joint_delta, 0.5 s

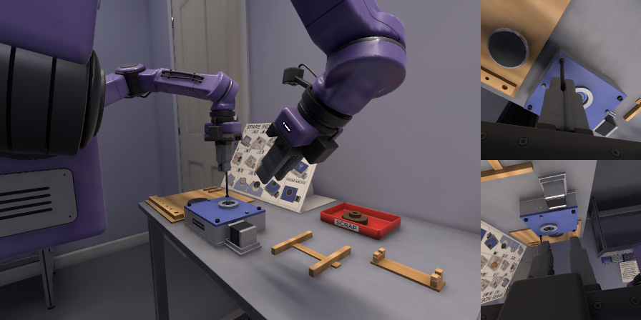R joints 170 7 -20 129 65 -77 63, 371 -215 176, 0 70 -71, -100 0 0, 24. L joints 120 26 68 103 -38 -92 -61, 453 51 143, 1 0 -100, 37 -93 0, 4. Torso joints 672. Base. Camera 86 -498 253, 61 78 -14, 79 -61 -2

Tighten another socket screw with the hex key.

R501499500499500498503500 L455523547506480455296496 T499 B500500500
